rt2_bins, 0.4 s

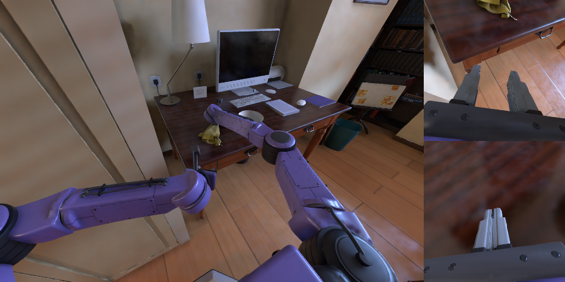R 791 -410 36, 64 -45 -62, -58 -81 0, 2. L 430 -165 78, 62 -45 -64, -58 -81 0, 44. Camera 126 -38 504, 68 -34 -65, -45 -89 0

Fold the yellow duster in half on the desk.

0 128 127 128 128 128 128 255 128 128 128 128 128 128 136
